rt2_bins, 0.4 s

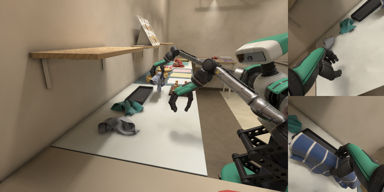R 762 -201 153, 8 0 -100, 100 1 8, 45, tips 15 15 125, 21 75 125, 4 75 125, -12 75 122, -28 71 110. L 562 266 114, 0 0 -100, -100 0 0, 32, tips 15 -23 124, 21 -70 125, 4 -70 125, -13 -70 121, -28 -73 109. Base. Camera 552 956 406, 24 -91 -33, -97 -26 0

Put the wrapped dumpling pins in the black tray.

0 129 125 127 128 128 128 174 128 128 128 128 128 128 128 128 128 128 128 128 128 128 128 128 128 128 128 128 128 170 128 128 128 128 128 128 128 128 128 128 128 128 128 128 128 128 128 128
